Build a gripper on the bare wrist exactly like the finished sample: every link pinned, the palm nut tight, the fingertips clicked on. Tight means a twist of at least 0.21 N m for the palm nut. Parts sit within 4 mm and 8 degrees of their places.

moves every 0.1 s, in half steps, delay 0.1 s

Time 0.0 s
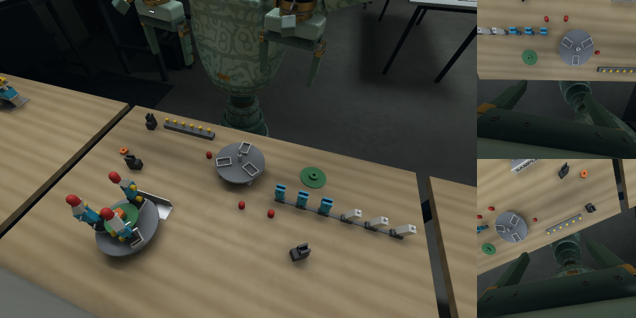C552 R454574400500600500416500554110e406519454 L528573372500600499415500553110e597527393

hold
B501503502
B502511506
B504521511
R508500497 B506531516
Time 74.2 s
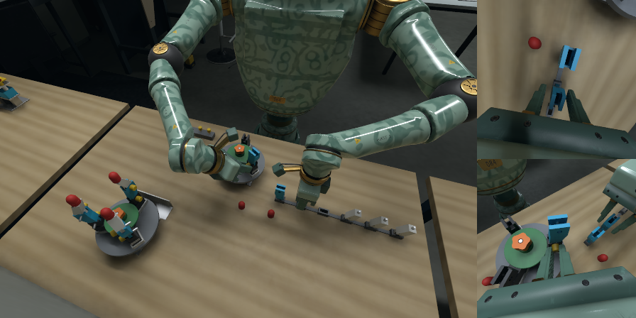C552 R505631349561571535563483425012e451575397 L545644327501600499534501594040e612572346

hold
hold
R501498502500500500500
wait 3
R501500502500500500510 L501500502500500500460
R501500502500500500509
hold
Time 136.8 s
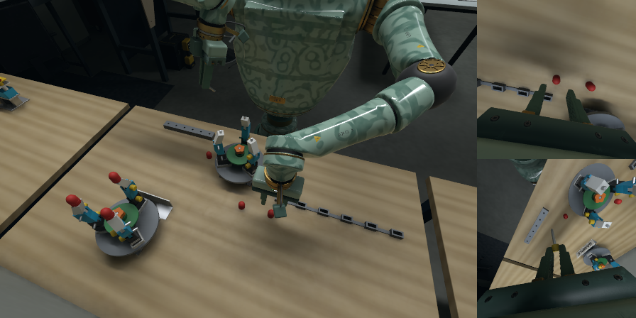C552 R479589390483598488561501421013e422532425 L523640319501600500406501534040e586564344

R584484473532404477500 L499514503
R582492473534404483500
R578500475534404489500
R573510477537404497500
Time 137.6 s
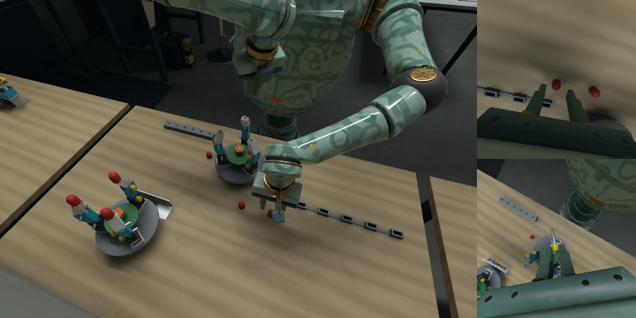C552 R510592378480593530584501554013e463528394 L522643319501600499406501534040e586565345

R541586474519416523500
R534598477514430520500
R520592484508454514500 L500500500
R505574492501476508500
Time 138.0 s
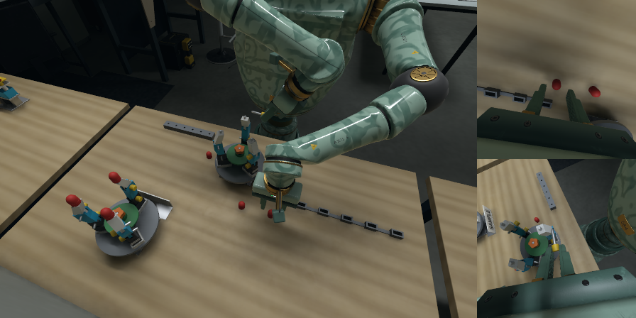C552 R519610373449583523541499591013e489535388 L523643319500600499406501534040e586565345

R492548501499490503500
R487524505
hold
hold
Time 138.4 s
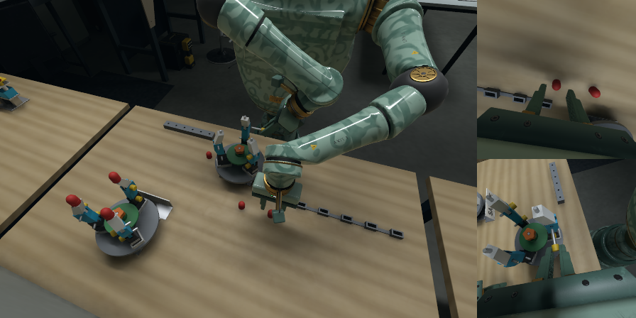C552 R517619373446582520535500594013e489539387 L523643319500600499406501534040e586565345

hold
hold
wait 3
R499500503
R495500504 L501504502
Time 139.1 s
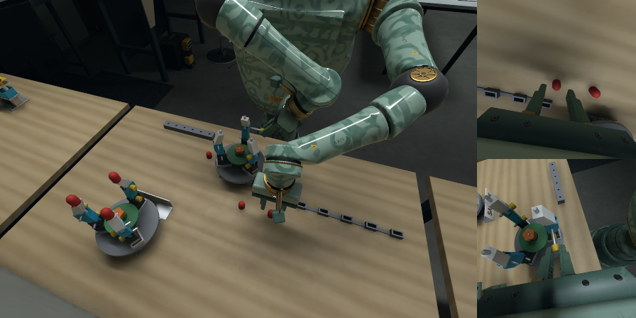C552 R517619373446582520535500594013e489539387 L523643319500600499406501534040e586565345

R491500504e485504499 L500508500
R491498504 L500510500
R489498504 L498510501
R489498504 L501510502
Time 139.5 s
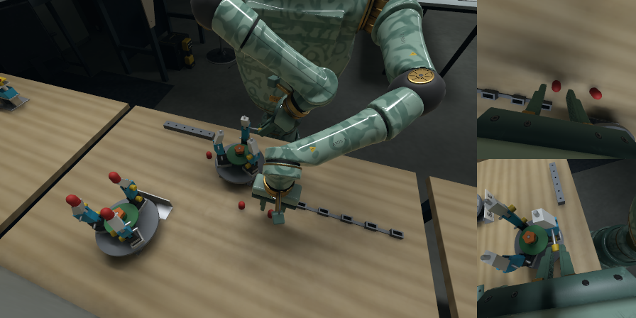C552 R515619373446582520535500594013e487539387 L522645319500600499406501534040e586566345

R489500506 L501508502
R489500506 L501508502
R491498504 L501508502
R491498504 L500508500
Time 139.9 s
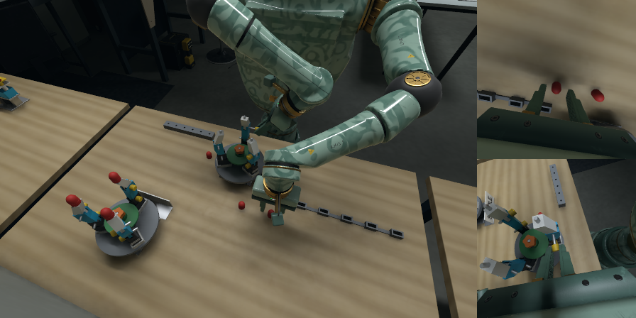C552 R513619374446582520535500594013e484539387 L523647319501600499406501534040e585568345

R489500506 L500508500
R489500506 L500508500
R489498504 L501508502
R489498504 L501510502
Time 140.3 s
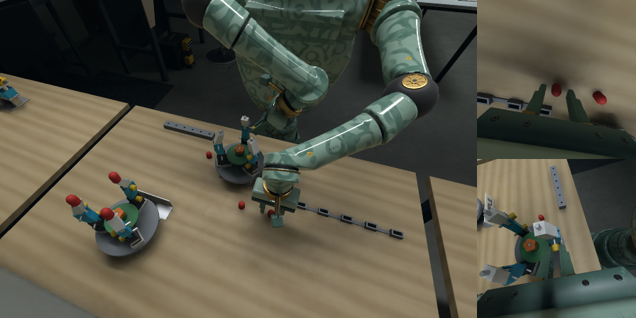C552 R510619375446582520535500594013e482538388 L523649319500600499406501534040e585569346

R491500505 L501510502
R491500505 L498508501
R489500506 L498506501
L501504502
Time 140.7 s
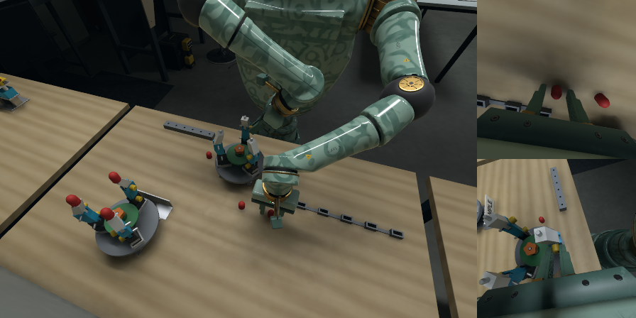C552 R508619376446582519535500594013e480538388 L522651319501600499406501534040e584571346

R496500501500500500500 L501502502
hold
hold
hold
hold
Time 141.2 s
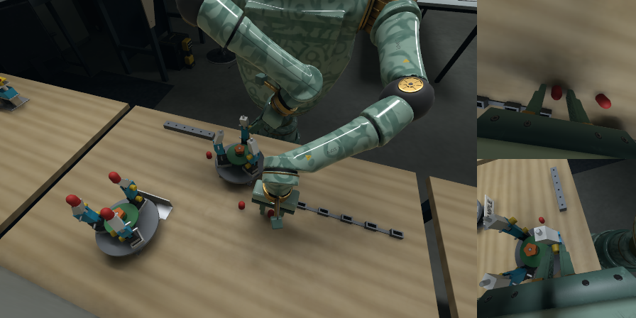C552 R508619376446582519535500594013e479538388 L523652319500600499406501534040e584571346

L498498501
hold
hold
R498500501500500500500 L498500501
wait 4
R500500500
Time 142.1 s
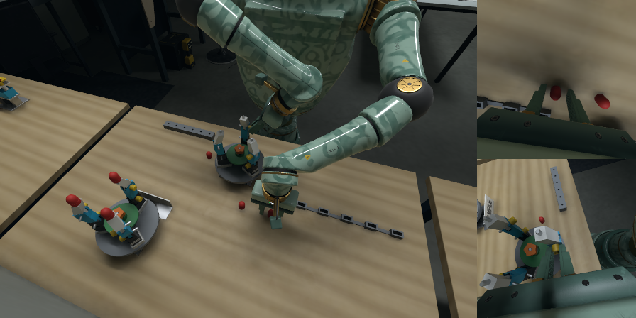C552 R508619376447582519535500594013e479538388 L522652319500600499406501534040e584571346

hold
hold
hold
R499500503500500500510
R499500503500500500509
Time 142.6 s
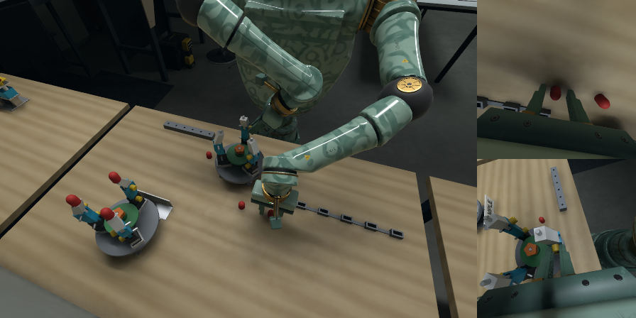C552 R508619376446582519535500594014e480538388 L522652319501600499406501534040e584571346

hold
hold
R506496500
R516488496
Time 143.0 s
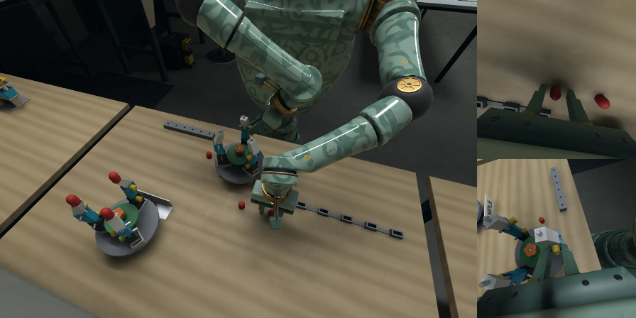C552 R508619376446582519535500594022e480538388 L522652319501600499406501534040e584571346

R528478496 L501496502
R542468499499498498500 L501486502
R537458512497496493500 L500476500
R500448539494490485500 L500462500
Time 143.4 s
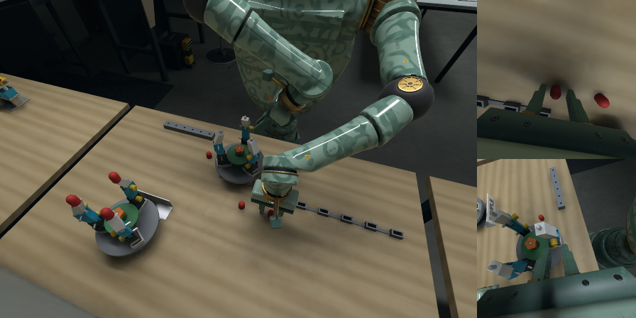C552 R515614376447583519534500594022e484534388 L522650319500600499406501534040e585569346

R453450552493484475500 L499452503
R414468549490478461500 L499450503
R394494538491474452500 L498460501499508498500
R387520519493470447500 L498482501499526498500
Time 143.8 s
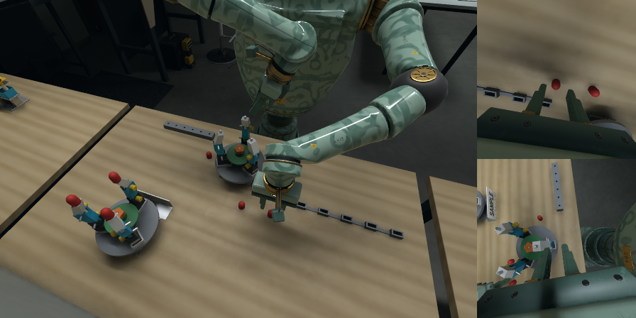C552 R503606385466594506520501598022e451528399 L522640319500600498406501534040e587564344

R394546503495470446500 L501500502500542500500
R407570490499470447500 L503506501500558500500
R421584478503470450500 L502506499500564500500
R437594468502474454500 L500506500502560499500
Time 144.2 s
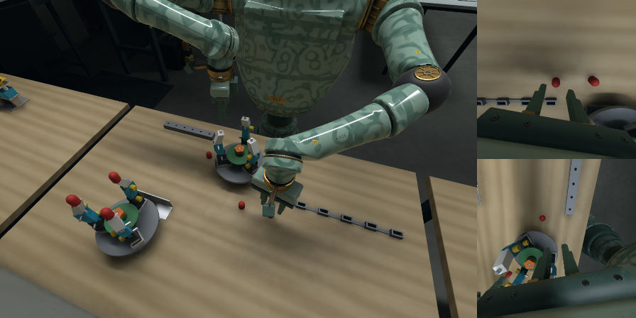C552 R482617385506600501497500600022e419544425 L522640320501600498424502565040e587566345

R453598466503480463500 L502508499502552499500
R469590469502488476500 L502506499500542500500
R483570477500494489500 L500506500498530501500
R495548487 L501508502500516500500
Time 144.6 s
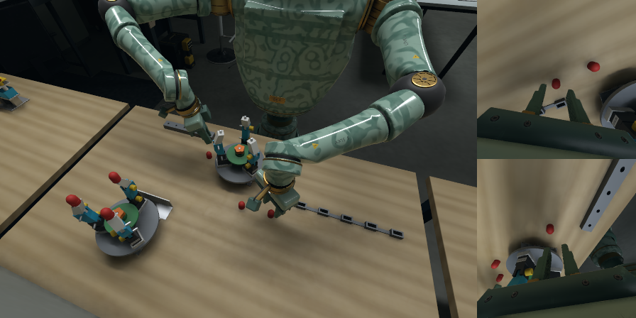C552 R472637378529595505484500599022e416558429 L522641319501600499452502588040e587569345

R500526496500500500500 L501508502500506500500
R501510497
R502502499
hold
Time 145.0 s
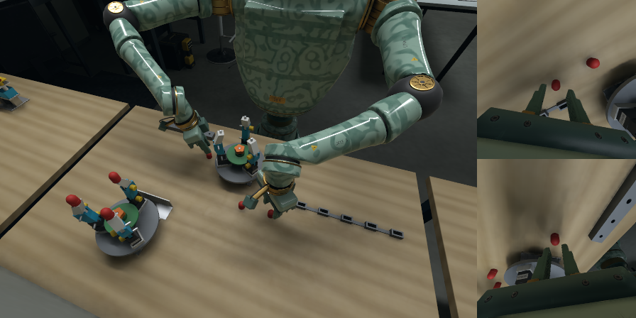C552 R472643377530595505483500599022e417561428 L522643319501600498457502590040e587570345

hold
hold
L501514502
L501528502
